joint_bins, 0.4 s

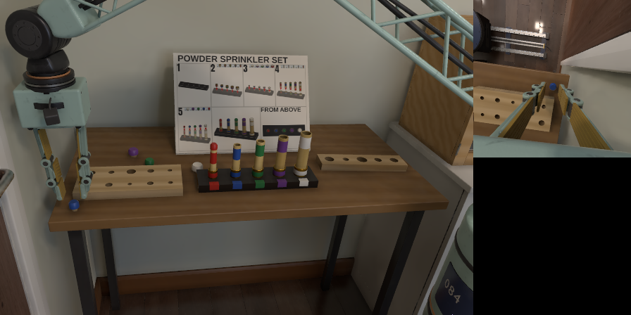R joints 16 54 64 -1 63 74, 976 -267 866, -2 0 -100, 100 0 -2, 37. Torso joints 20. Base. Camera 766 509 1368, -18 -86 -48, -98 17 6

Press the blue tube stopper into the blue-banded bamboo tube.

128 129 127 129 127 128 53 128 128 128 128
